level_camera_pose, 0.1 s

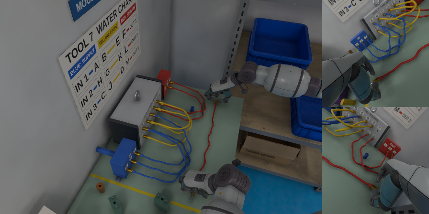R 305 943 928, 2 100 5, -96 0 30, 13, tips 24 35 133, 26 82 135, 9 55 93. L 130 942 408, -1 100 -4, 91 0 -42, 12, tips 24 -35 134, 26 -81 135, 8 -54 93. Base. Camera 961, 0 73 68, 100 0 0
R576736482502600505404500530013t500500500i500500500m500500500 L532735352499600496591500458012t500500500i500500500m500500500 B500500500

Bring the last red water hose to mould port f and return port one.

R576740482501600501404500530013m500500499 L532739352499600499591500458012
